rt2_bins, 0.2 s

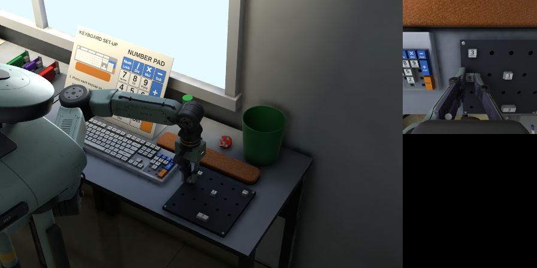R 657 -79 845, 0 0 -100, 17 -98 0, 16. Base. Camera -332 -977 2169, 57 50 -65, 66 -75 1

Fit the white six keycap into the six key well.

0 126 152 137 128 128 128 230 128 128 128
